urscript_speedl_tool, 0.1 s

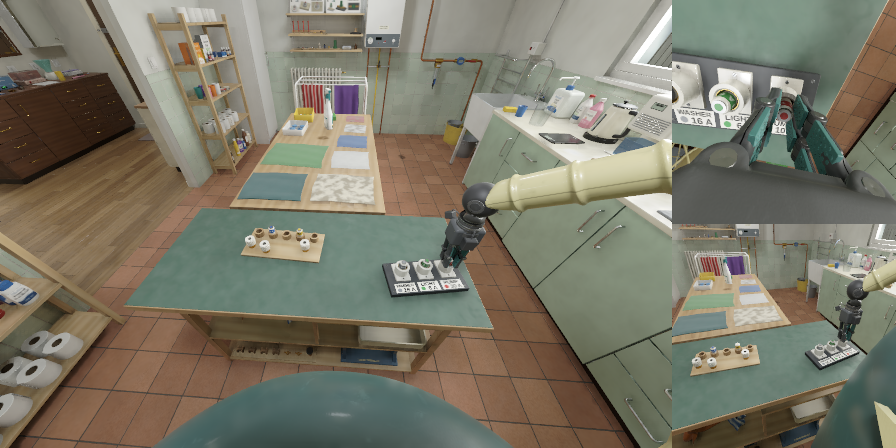R 362 564 449, 0 100 0, 100 0 -6, 18. Camera 645, 0 68 73, 100 0 0

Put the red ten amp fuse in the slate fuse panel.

speedl(in_tool([0.005, -0.001, 0.006, 0.00, 0.00, 0.00]), a=5)
rq_move(138)
